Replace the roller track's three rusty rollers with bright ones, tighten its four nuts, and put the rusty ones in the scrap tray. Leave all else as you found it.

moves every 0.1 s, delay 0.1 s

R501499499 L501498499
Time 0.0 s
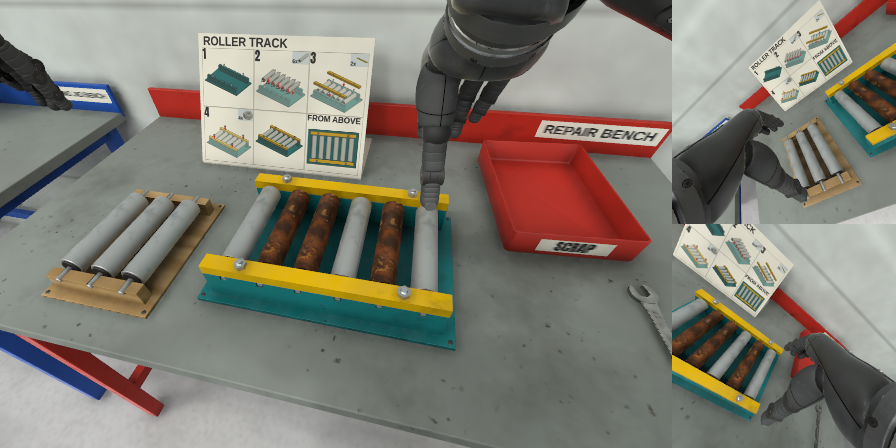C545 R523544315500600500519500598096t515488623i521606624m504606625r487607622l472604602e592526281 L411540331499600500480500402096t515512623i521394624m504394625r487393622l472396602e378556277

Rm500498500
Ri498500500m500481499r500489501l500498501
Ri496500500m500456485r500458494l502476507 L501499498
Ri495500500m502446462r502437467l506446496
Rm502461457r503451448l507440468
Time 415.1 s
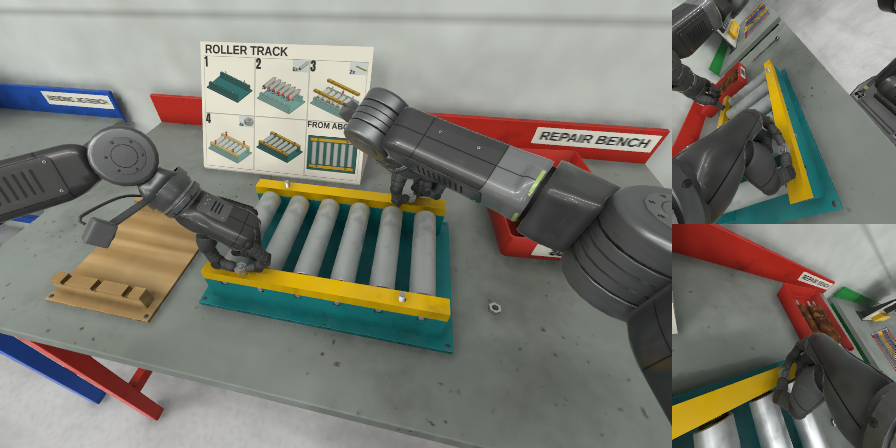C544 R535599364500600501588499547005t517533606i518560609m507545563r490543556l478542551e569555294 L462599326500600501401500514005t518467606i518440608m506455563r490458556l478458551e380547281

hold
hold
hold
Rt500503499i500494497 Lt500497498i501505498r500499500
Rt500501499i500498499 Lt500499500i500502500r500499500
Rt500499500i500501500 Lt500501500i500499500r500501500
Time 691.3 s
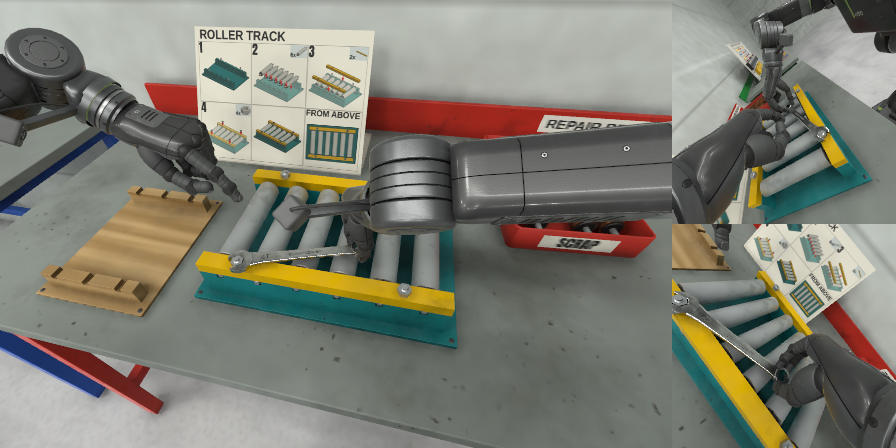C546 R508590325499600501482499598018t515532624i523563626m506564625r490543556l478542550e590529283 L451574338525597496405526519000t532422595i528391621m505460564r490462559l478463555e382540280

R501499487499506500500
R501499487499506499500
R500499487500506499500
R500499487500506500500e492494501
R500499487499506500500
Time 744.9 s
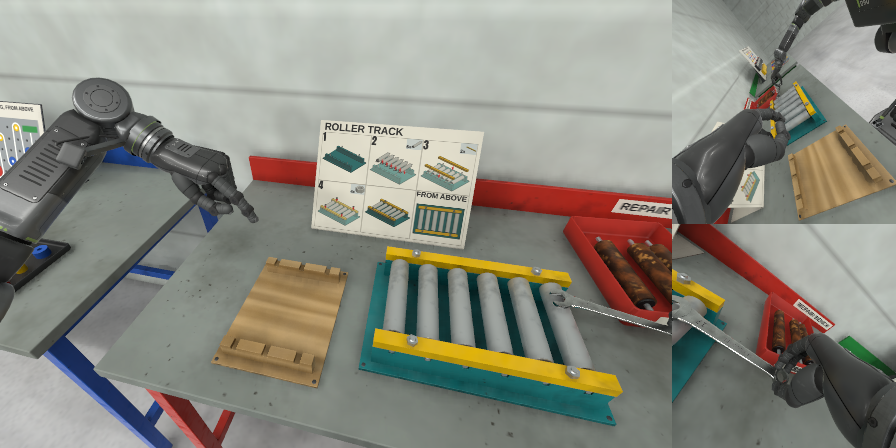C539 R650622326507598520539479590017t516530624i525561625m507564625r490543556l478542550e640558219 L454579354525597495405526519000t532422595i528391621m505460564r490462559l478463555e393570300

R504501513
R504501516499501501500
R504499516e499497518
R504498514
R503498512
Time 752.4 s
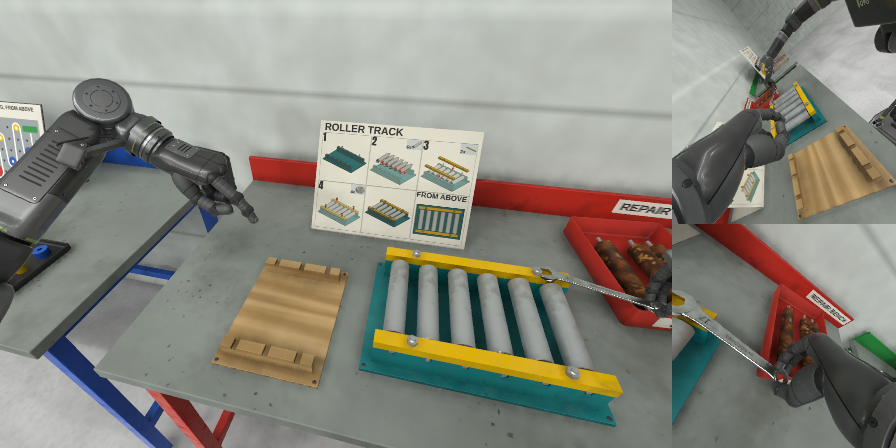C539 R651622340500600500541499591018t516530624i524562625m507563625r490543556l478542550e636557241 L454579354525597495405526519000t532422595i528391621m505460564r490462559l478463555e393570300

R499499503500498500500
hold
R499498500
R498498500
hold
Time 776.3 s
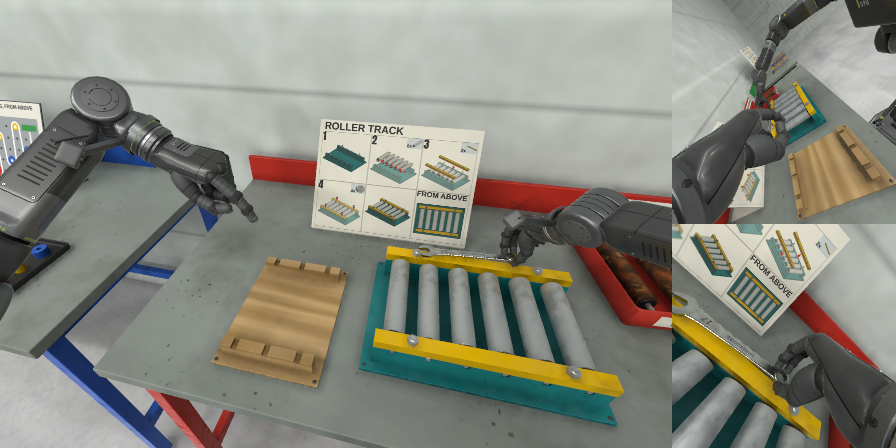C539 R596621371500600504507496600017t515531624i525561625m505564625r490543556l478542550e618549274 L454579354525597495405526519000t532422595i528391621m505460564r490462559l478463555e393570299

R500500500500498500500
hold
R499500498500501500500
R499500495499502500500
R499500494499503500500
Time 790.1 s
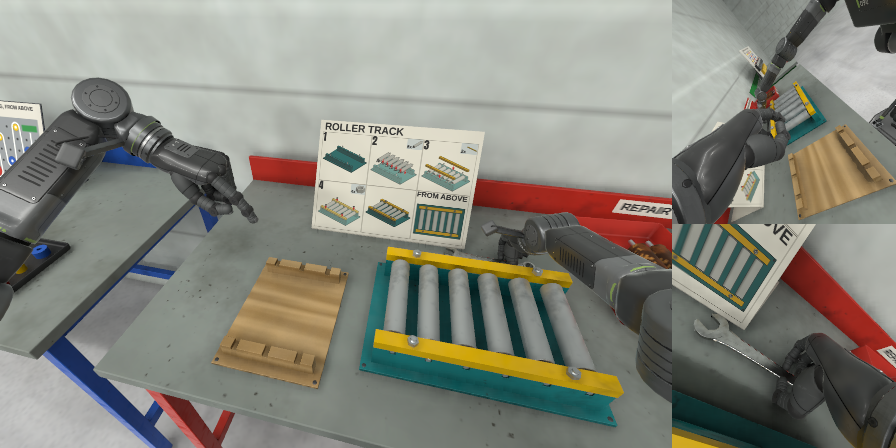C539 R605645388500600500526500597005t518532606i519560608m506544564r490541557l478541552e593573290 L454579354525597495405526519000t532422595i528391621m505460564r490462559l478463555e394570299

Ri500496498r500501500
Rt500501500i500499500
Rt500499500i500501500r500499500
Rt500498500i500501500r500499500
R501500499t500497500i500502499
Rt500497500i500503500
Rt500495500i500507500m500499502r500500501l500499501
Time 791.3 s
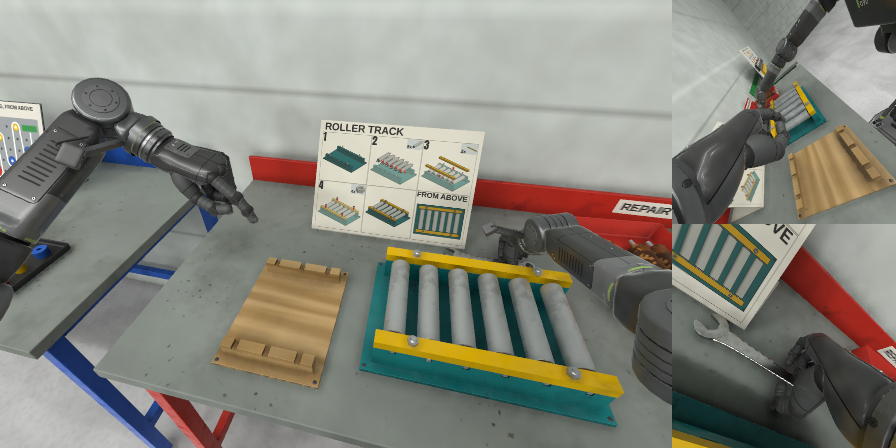C539 R605645389500600500526500597016t517525606i517568608m506543572r490539562l478540555e592574290 L454579354525597495405526519000t532422595i528391621m505460564r490462559l478463555e394570299

R491498501r500500502
R488499501r500500502l501500502
R488498501r500501502l501499503
R488498502l500500502
R488497502l500500501
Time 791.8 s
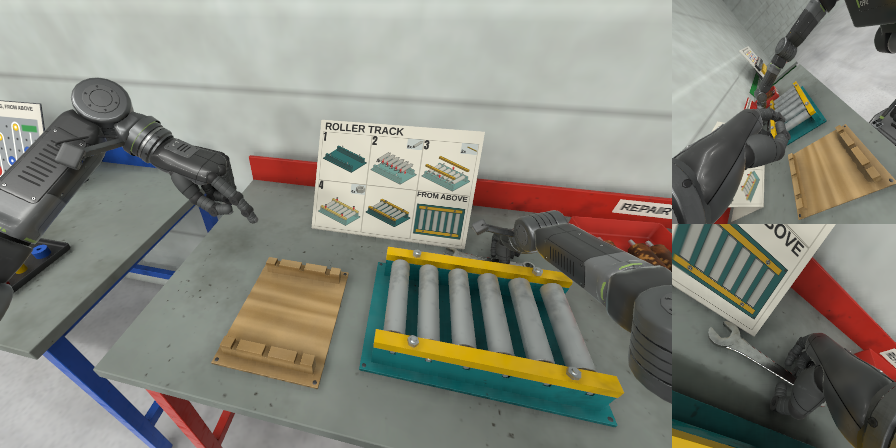C539 R600645390500600500526500597016t517525606i517568608m506543574r490540566l479539559e591573291 L454579354525597495405526519000t532422595i528391621m505460564r490462559l478463555e394570299

R488498501
R490497501
R494499500
R498500499
R500502499
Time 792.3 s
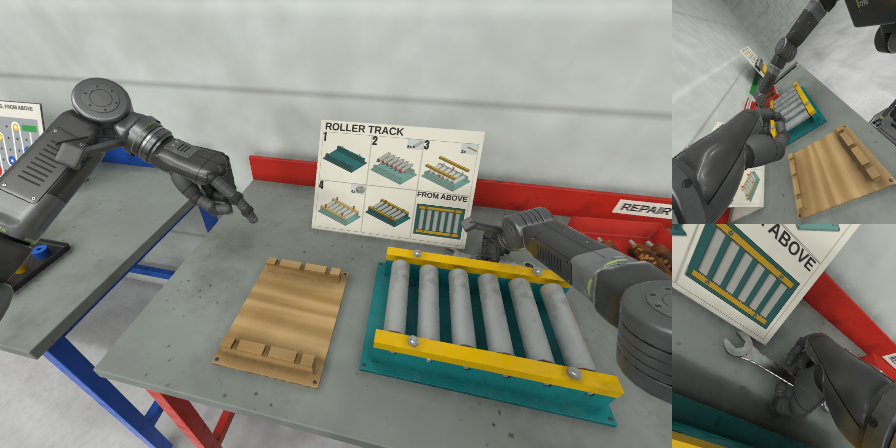C539 R595645391500600500526500597016t517525606i517568608m506543574r490540566l479539560e588573292 L454579354525597495405526519000t532422595i528391621m505460564r490462559l478463555e394570299

hold
R500501498
hold
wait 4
R501500498
Ri499501500
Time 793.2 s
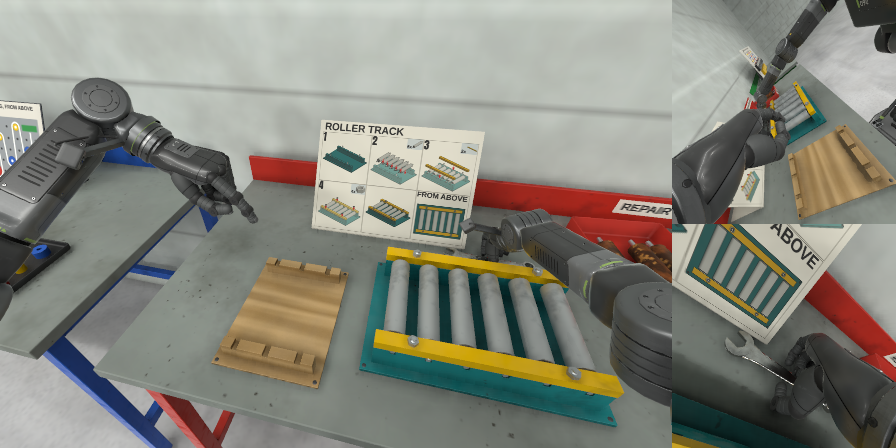C539 R595646391500600500526500597016t517525606i517568608m506543574r490540566l479539560e587574292 L454579354525597495405526519000t532422595i528391621m505460564r490462559l478463555e394570299

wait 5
R501500498
hold
Ri499501501
hold
hold
hold
hold
Rt500501500i499502502
hold
hold
hold
Rt500505500i500496501
Ri500495500
Ri501495500
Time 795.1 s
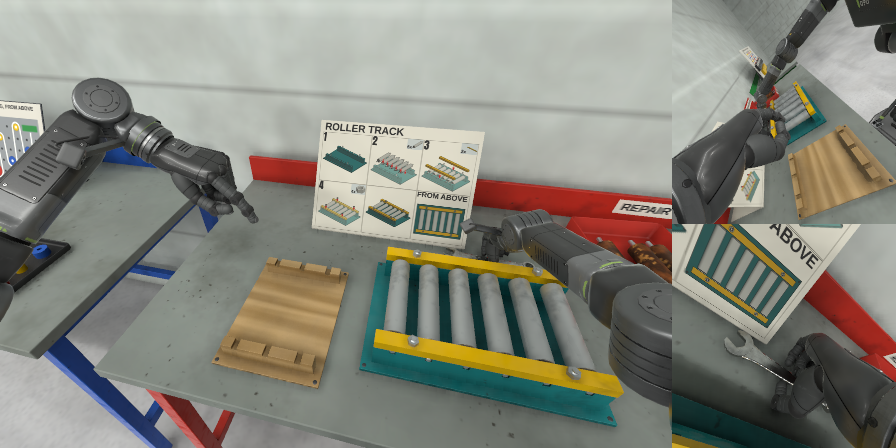C539 R595646391500600501526500597014t517527606i517568608m506543574r490540566l479539560e587574293 L454579354525597495405526519000t532422595i528391621m505460564r490462559l478463555e394570299

Ri500495500
Rt500499500i500495500
Rt500496500
Rt500499500i500499500
Rt500503499i500499499m500500499r500500499l500500499
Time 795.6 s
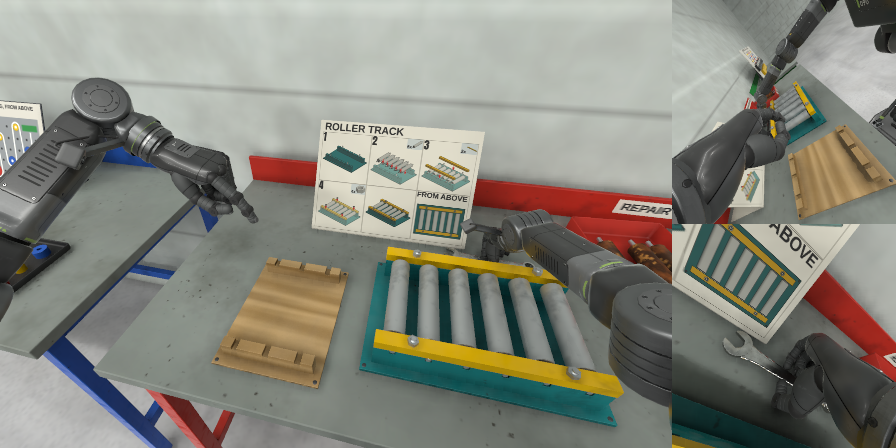C539 R595646391500600500526500597008t517529606i518560607m506543574r490540566l479539560e587574292 L454579354525597495405526519000t532422595i528391621m505460564r490462559l478463555e394570299

Rt501505499i501498499m500500497r500500497l501500497
Rt501504499i501497499m500500497
Rm500500497r500500497l501500497
Rt500503499i500496499m500500497r500500497
Rm500500497l500500498
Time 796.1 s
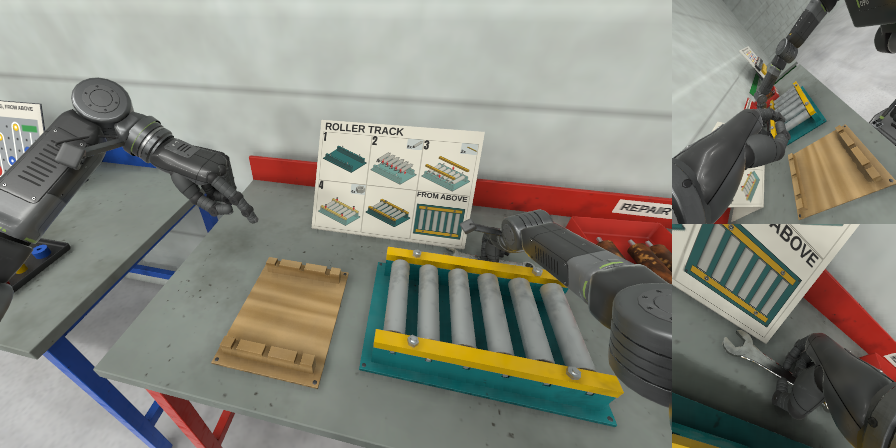C539 R595646391500600500526500597005t518532606i519560607m506543570r490540562l479539556e587574292 L454579354525597495405526519000t532422595i528391621m505460564r490462559l478463555e394570299

Rm500500497r500500497l500500498
hold
Rm500500497r500501498l500501498
hold
hold
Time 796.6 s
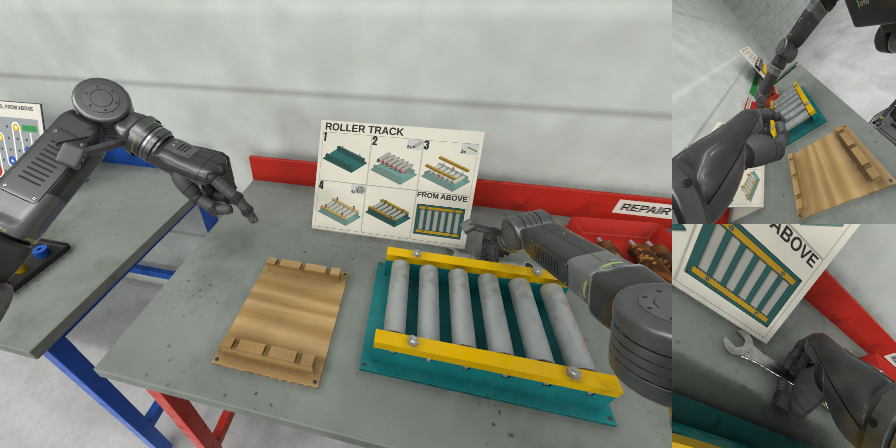C539 R595646391500600500526500597005t518532606i518560607m506543566r490540559l479540553e587574293 L454579354525597495405526519000t532422595i528391621m505460564r490462559l478463555e394570299

Rm500501499r500501499l500501499
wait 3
R502499498500499500500r499501499
R503498497500497500500m500501499
R505497497500496500500i501495498
R506496497500496500500r500501499l500501499
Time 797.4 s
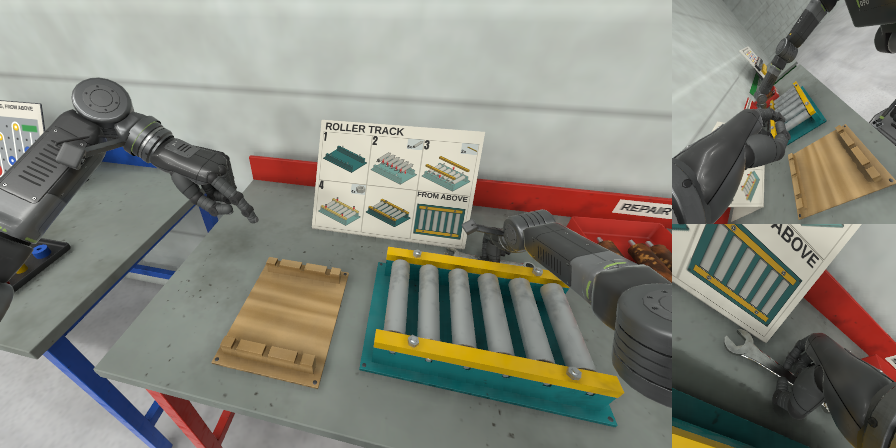C539 R596646391500600500523500597005t518532606i518560607m506545564r490542557l478541552e588574292 L454579354525597495405526519000t532422595i528391621m505460564r490462559l478463555e394570299

R504495497500497500500
R502492497
R501489498i501496498m500499501r500500501l501499501
R502489497
R501490497
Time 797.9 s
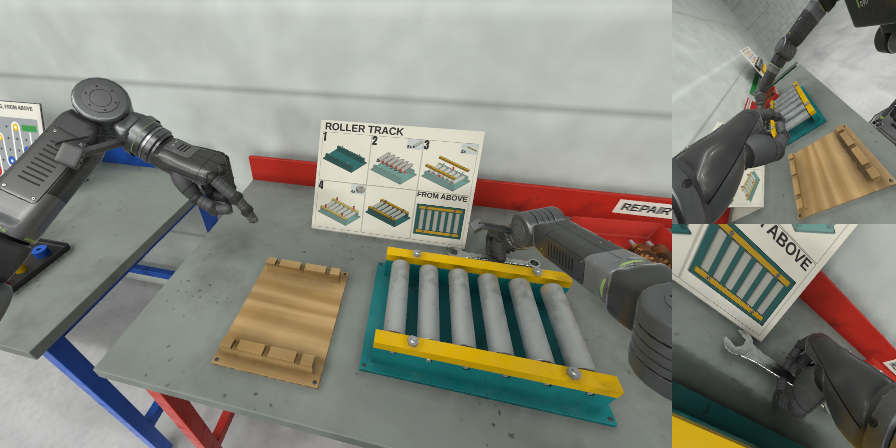C539 R597643390500600500520500598005t518532606i518560608m506544564r490543557l478542552e591572291 L454579354525597495405526519000t532422595i528391621m505460564r490462559l478463555e394570299

R501490498
R502490498
R501489497
R502489497
R502490498
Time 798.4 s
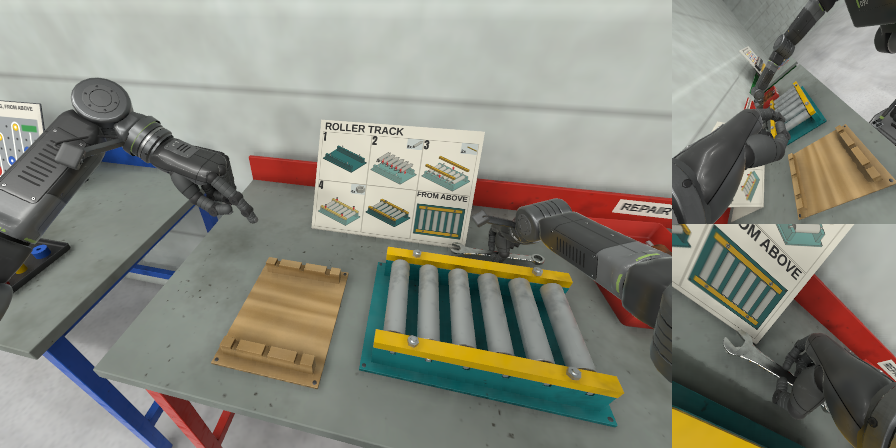C539 R598638390500600500520500598005t518532607i519560608m506544564r490543557l479541552e595569290 L454579354525597495405526519000t532422595i528391621m505460564r490462559l478463555e393570299

hold
hold
hold
R500498498
hold
hold
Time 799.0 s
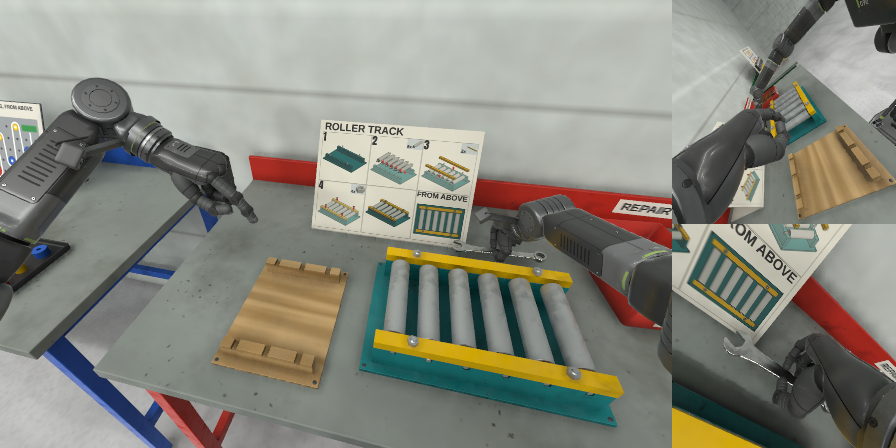C539 R598637390500600500520500598005t518532607i519560608m506544564r490543557l479541552e596568290 L454579354525597495405526519000t532422595i528391621m505460564r490462559l478463555e393570299

hold
R500494498
R500490498
R501486497
R501486496500501500500
R501487496
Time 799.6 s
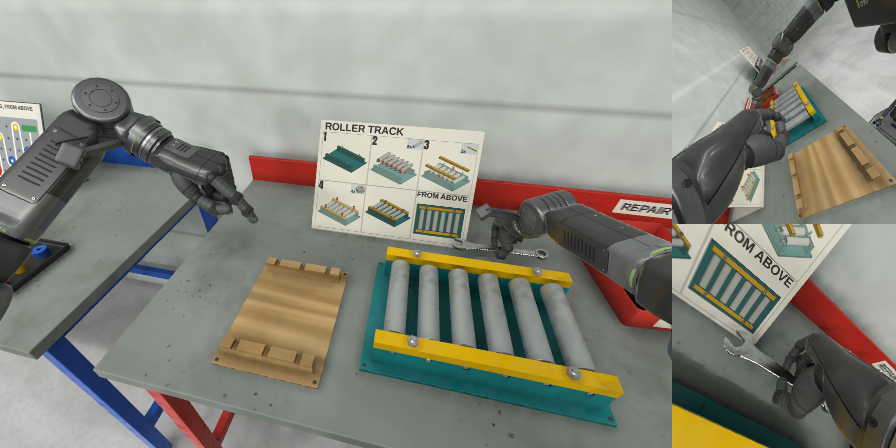C539 R598634389500600500520500598005t518532607i519560608m506544564r490543557l479541552e598566289 L454579354525597495405526519000t532422595i528391621m505460564r490462559l478463555e394570299

R500488496
R500488497
R500488497
R500487496500501500500
R500487496
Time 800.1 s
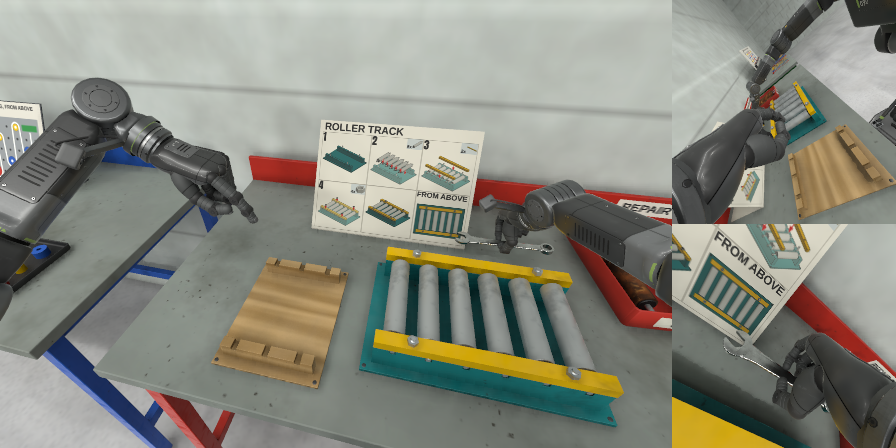C539 R598628388500600500521500598005t518532607i519560608m506544564r490543557l479541552e601562288 L454579354525597495405526519000t532422595i528391621m505460564r490462559l478463555e393570299

R499489496500501500500
R498490495500501500500e504490499
R498490495500502500500
R498490494
R497489494500502500500
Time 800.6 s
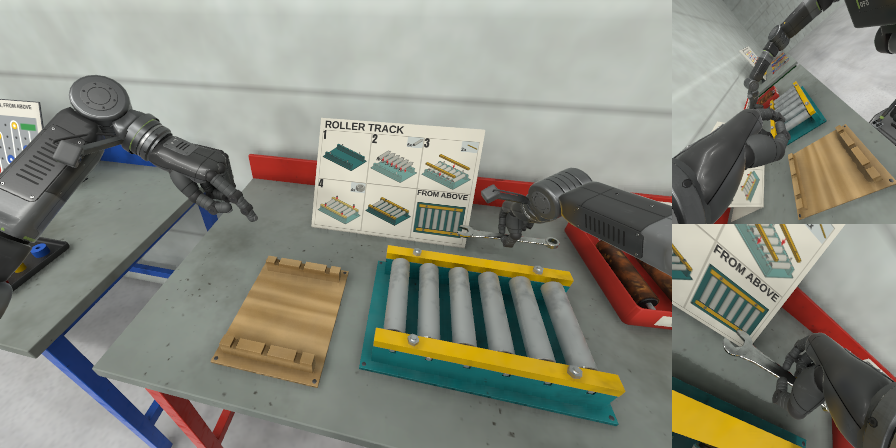C539 R597622386500600500523500597005t518532607i519560608m506544564r490543557l479541552e603556286 L454578353525597495405526519000t532422595i528391621m505460564r490462559l478463555e393570299

R498490494
R498490495500502500500
R497491495
R495492492500503500500t499502498i501495497m500501499r500500499l500500499
R492495489500505500500
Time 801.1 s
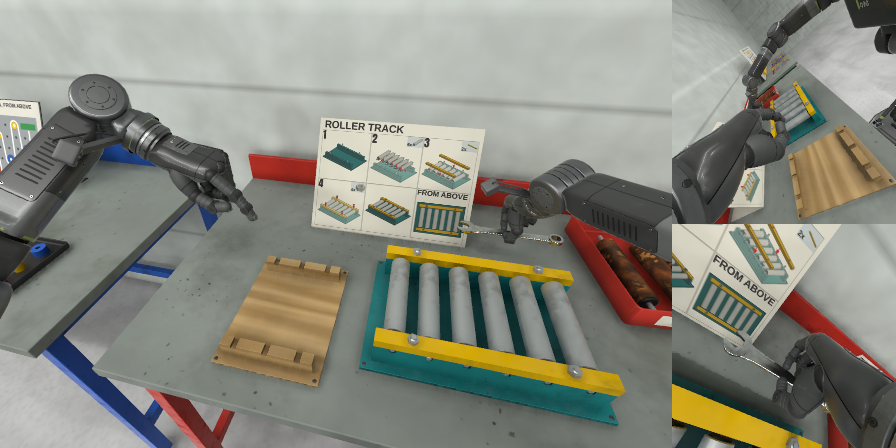C539 R596618384500600500526500597005t518532607i519560608m506544564r490543557l479541552e606552284 L454578353525597495405526519000t532422595i528391621m505460564r490462559l478463555e393570299

R491496487500506500500
R489496486500506500500
R489497486500506500500
R489497487500506501500
R491496487500506501500
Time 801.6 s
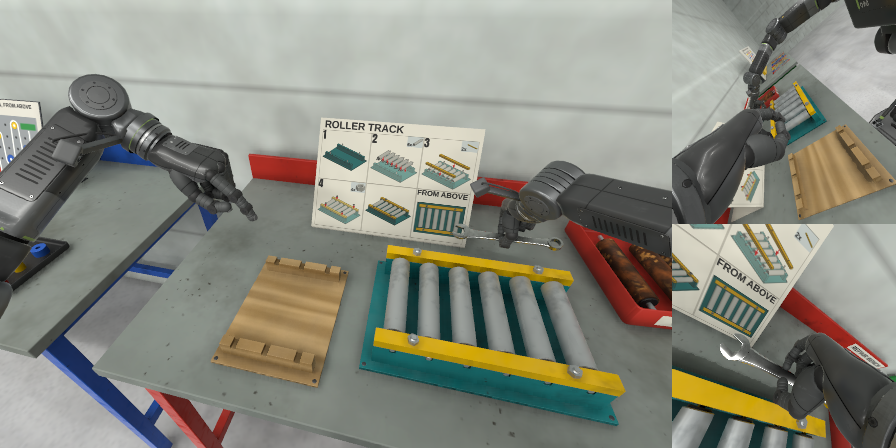C539 R591616378501600500536500593005t517532607i519559606m506545563r490542557l478541551e608548282 L454578353525597495405526519000t532422595i528391621m505460564r490462559l478463555e393570299

R491497486500506500500e500492499
R490498485500506500500i500496499m500500499r500501499l500501500
R488499485500506500500
R489501484499507500500
R489500485500507500500
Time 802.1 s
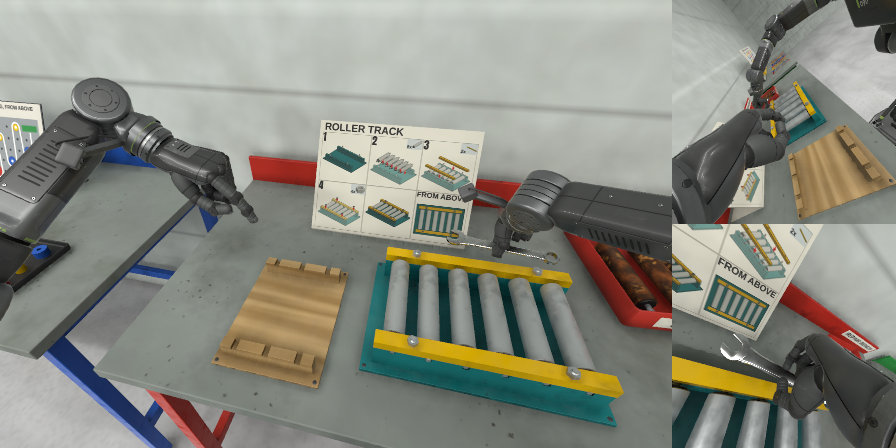C539 R585617372500600500546500589005t517532607i519559607m506545563r490543556l478542551e609546281 L454579354525597495405526519000t532422595i528391621m505460564r490462559l478463555e394570299

R488500485500506500500
R489500485500506500500
R488500485500506500500
R488501485500506500500e496496503
R491502488499505500500
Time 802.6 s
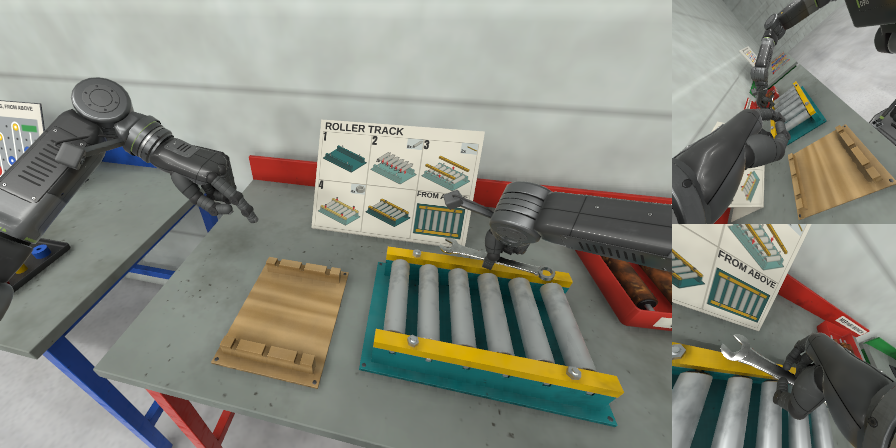C539 R580617365500600501556499583005t517532607i518559607m506545562r490543556l478542551e609545281 L454579354525597495405526519000t532422595i528391621m505460564r490462559l478463555e394570299

R494503491499504500500
R496502493500503500500
R497504492500502500500
R497504493500502501500
R498503493500503501500
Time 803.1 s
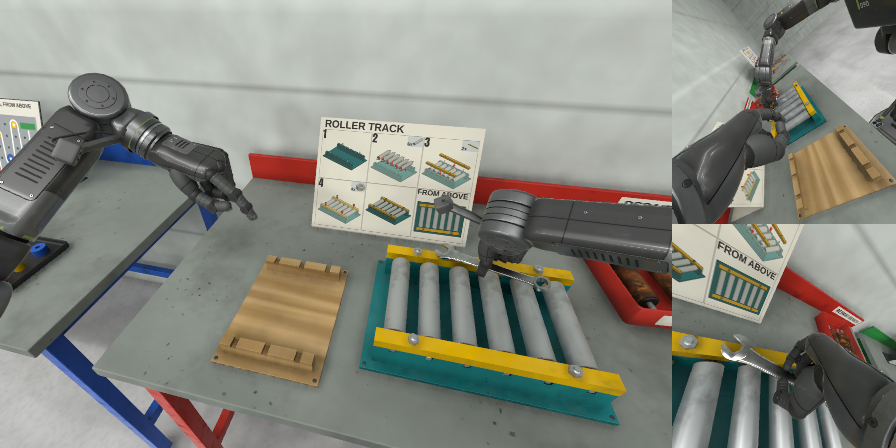C539 R575618359501600500562499579005t517532607i518559607m506545562r490543556l478542551e608543281 L454578353525597495405526519000t532422595i528391621m505460564r490462559l478463555e394569299

R497503493500503500500
R497504494
R497504496500501500500
R499504498
R500504499
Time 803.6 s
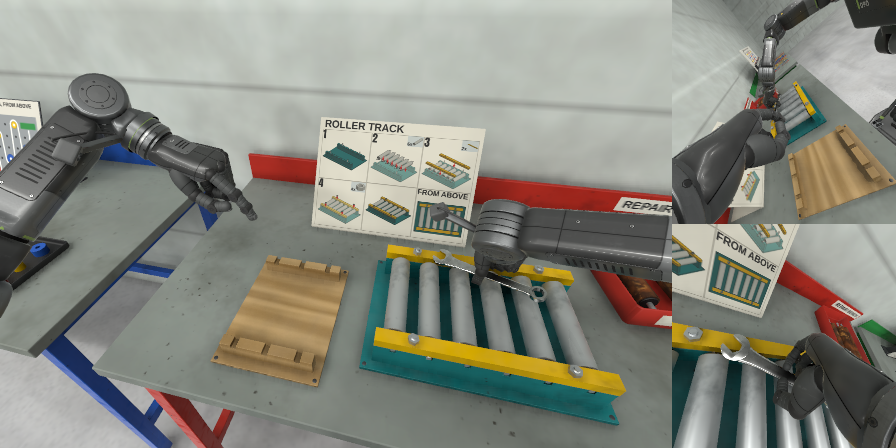C539 R574621357500600500565500576005t517532607i518559607m506545562r490543556l478542551e608544282 L454578353525597495405526519000t532422595i528391621m505460564r490462559l478463555e394569299

R501504499t500503497i500497499
hold
R500500499
hold
hold
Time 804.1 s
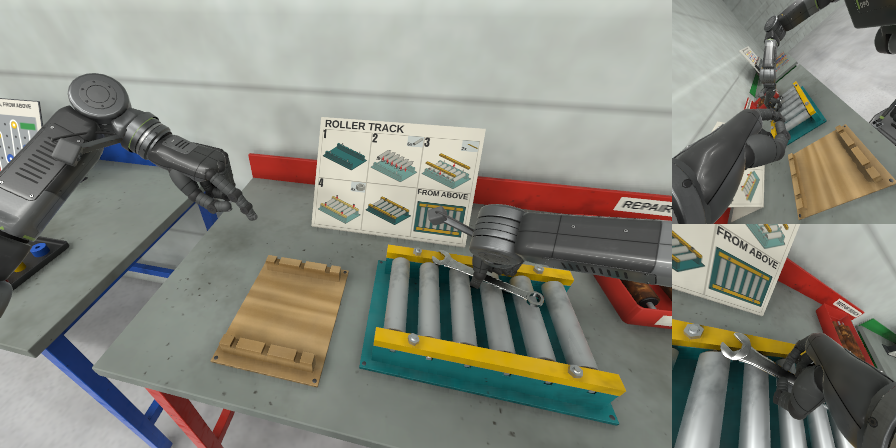C539 R573623357500600500565500576005t517533606i518559607m506545562r490543556l478542551e608546282 L454578353525597495405526519000t532422595i528391621m505460564r490462559l478463555e394569299

hold
hold
hold
R501498500
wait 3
R500499498
R501501498
R501502498
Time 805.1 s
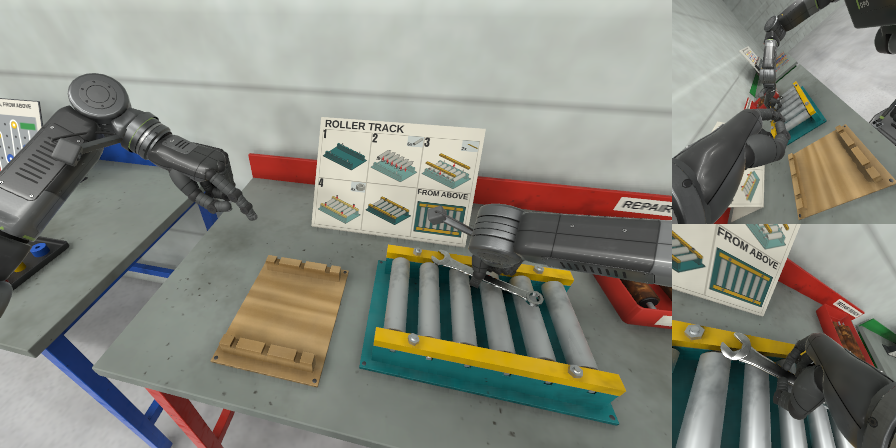C539 R573623357500600500565500576005t517533606i518559607m506545562r490543556l478542551e607546282 L454578353525597495405526519000t532422595i528391621m505460564r490462559l478463555e394569299

R501502499
R500501499
R500501499
R501502499
R501502499
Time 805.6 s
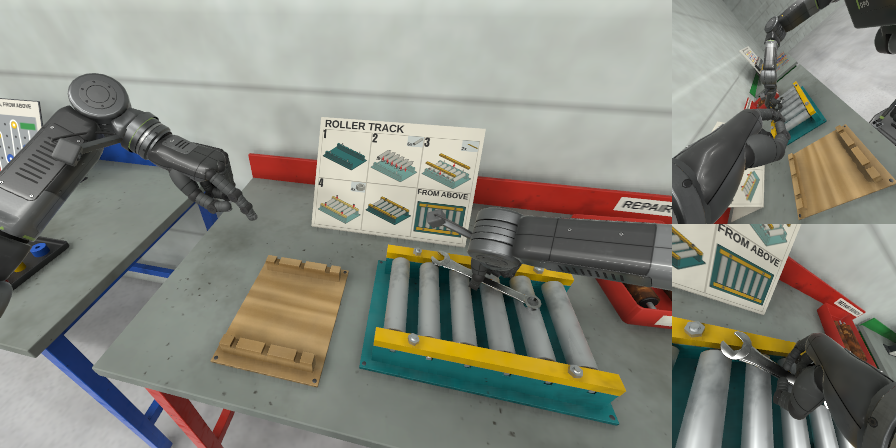C539 R573624357500600500565500576005t517533606i518559607m506545562r490543556l478542551e607547283 L454578353525597495405526519000t532422595i528391621m505460564r490462559l478463555e394569299

R501498499
R501498499
hold
hold
hold
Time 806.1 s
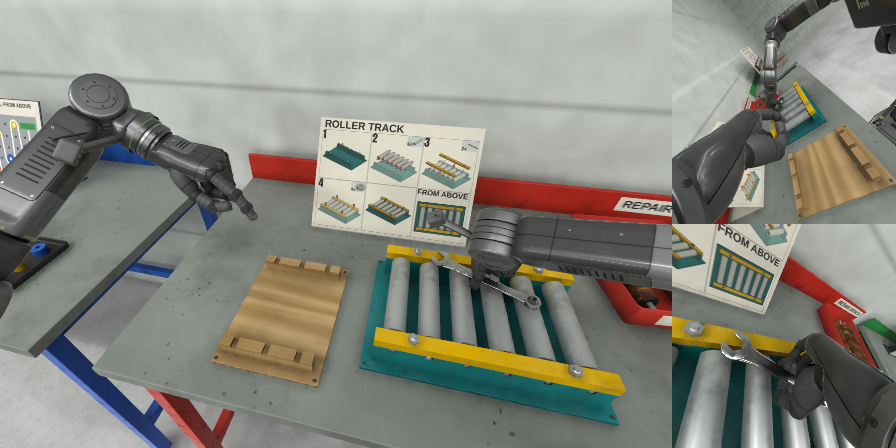C539 R573625357500600500565500576005t517533606i518560607m506545562r490543556l478542551e607547283 L454578353525597495405526519000t532422595i528391621m505460564r490462559l478463555e394570299

hold
R501498499
R501498500500501500500
R501498501
R501498500
R501499500
R502500499t501502499i501497499
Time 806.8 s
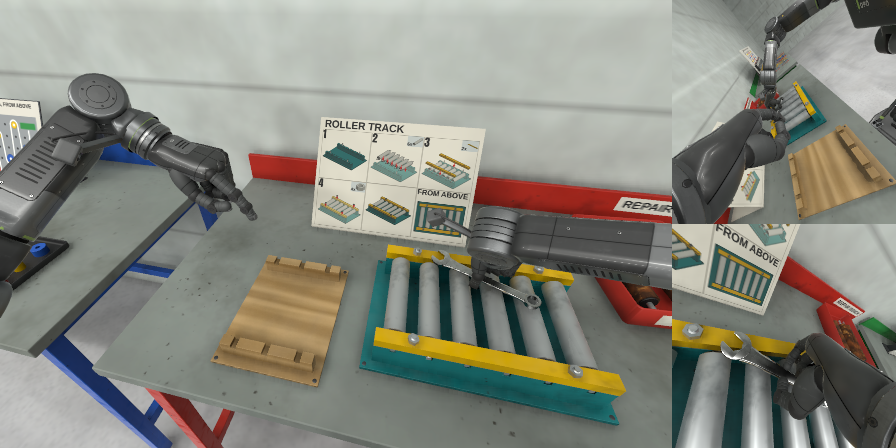C539 R574624357500600500566500575005t517533606i518560607m506545562r490543556l478542551e607547283 L454578353525597495405526519000t532422595i528391621m505460564r490462559l478463555e394569299

Rt500501500i500499500
Rt500499500i500501500
Rt500498500
Rt500497500i500502499
Rt500497500i500503500
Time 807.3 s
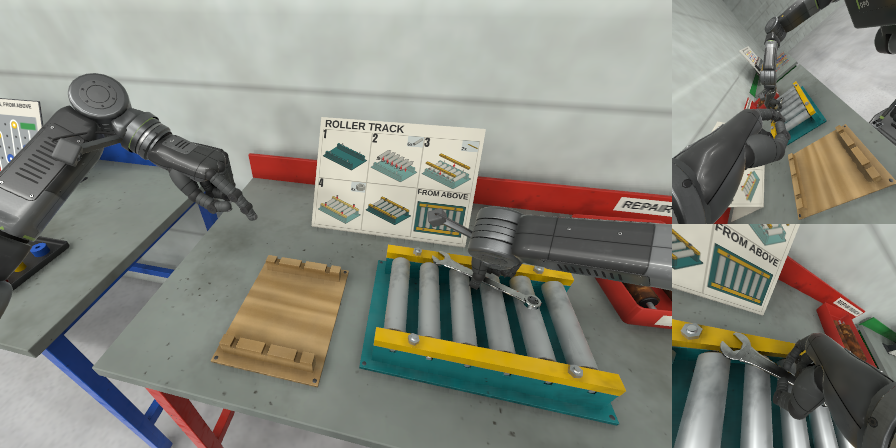C539 R574625358500600500566500575006t517532606i518561608m506545562r490543556l478542551e607547283 L454578353525597495405526519000t532422595i528391621m505460564r490462559l478463555e394569299

Rt500496500i499505500m500499502r500499502l500499501
R500499499i499504500m500499507r500497503l500498503
Rm500499508r500497504l501498506
Rm500499507r500499506l500499504
Rm500500505r500500505l500500502
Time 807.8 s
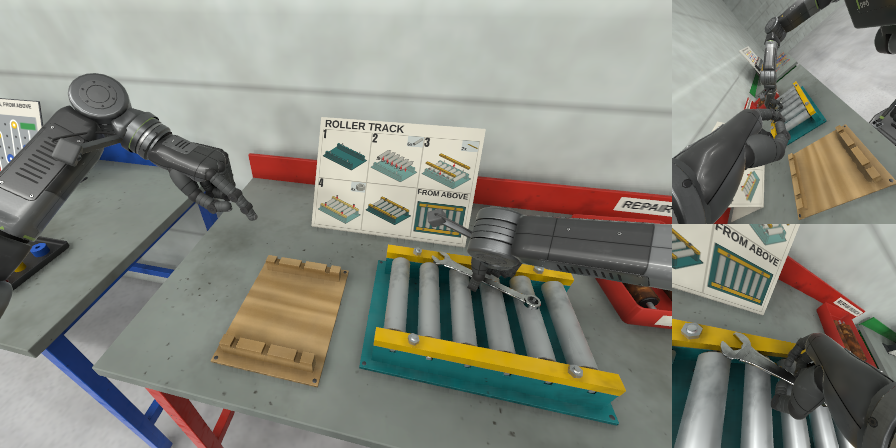C539 R574625358500600500566500575013t517527606i517566607m506544569r490540559l478540554e607547283 L454578353525597495405526519000t532422595i528391621m505460564r490462559l478463555e394569299

Rr500500504l500500502
hold
Rm500500501r500500502
Rl501500501
hold
hold
Rl500499501
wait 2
R501496499
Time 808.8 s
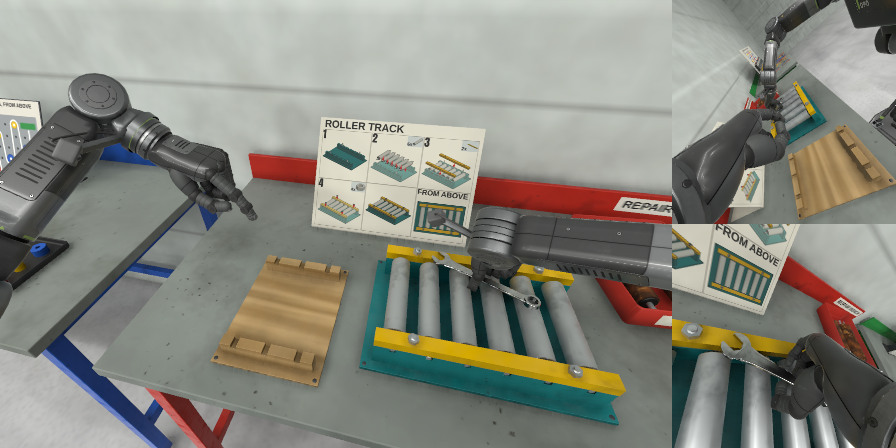C539 R574625358500600500566500575013t517527606i517567607m506543574r490540566l479539559e607547283 L454578353525597495405526519000t532422595i528391621m505460564r490462559l478463555e394569299

R501492499
R501490499
R501491499
R500491499
R501491498
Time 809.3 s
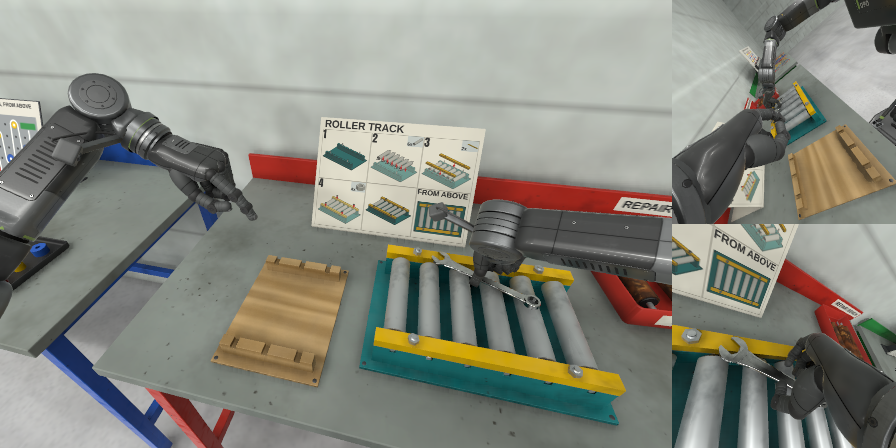C539 R574621358500600500566500575013t517527606i517567607m506543574r490540566l479539559e608546282 L454578353525597495405526519000t532422595i528391621m505460564r490462559l478463555e394569299

R506490494500499500500
R512490489500498500500
R516489486501497500500
R515489485500497500500
R515489485500497500500e515492483 Le501500501
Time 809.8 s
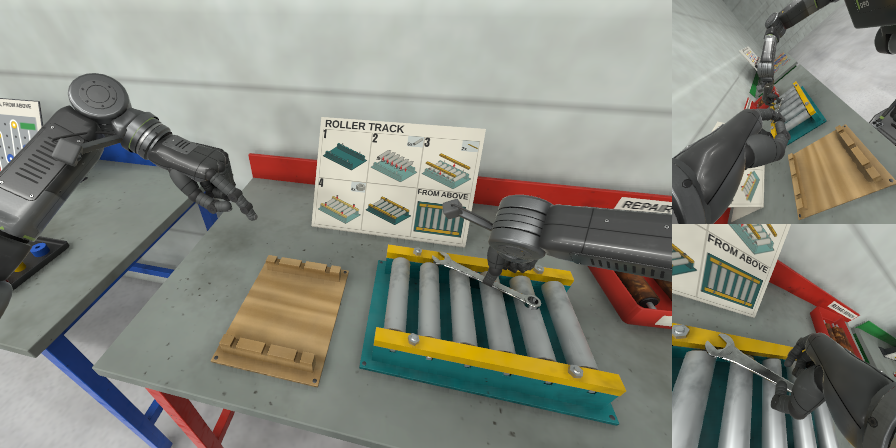C539 R578616354500600501563499577013t517527606i517567607m506543574r490540566l479539559e612543278 L454578353525597495405526519000t532422595i528391621m505460564r490462559l478463555e394569299

R516489486500497500500
R516490486500497500500
R514491486500497501500
R509494490
hold
